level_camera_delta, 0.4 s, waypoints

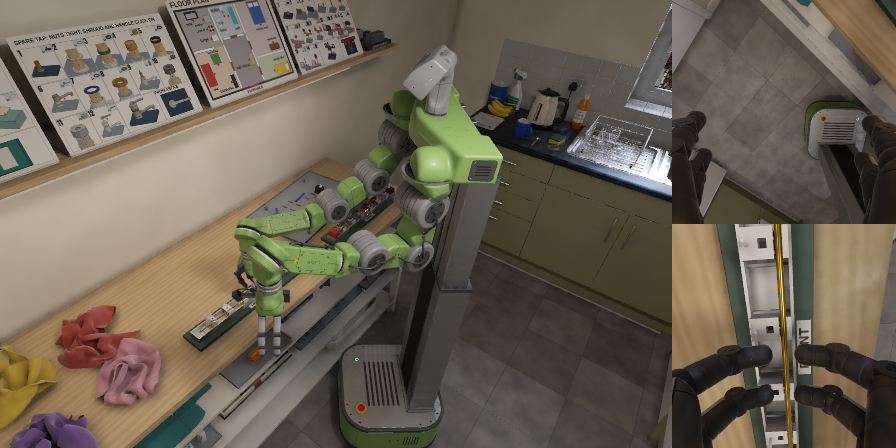R -236 1140 1121, 0 100 0, 77 0 -64, 16, tips 18 -16 130, 18 16 130, -18 15 130, -18 -16 130. L -121 923 762, 0 100 0, -4 0 100, 126, tips 18 74 147, 18 -74 147, -18 -74 147, -18 74 147. Base. Camera 2068, 3 60 80, 100 -5 0

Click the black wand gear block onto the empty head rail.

R570468602500550500499t500500500i500500500m500500500r500500500 L500500501500500500500 B500500500
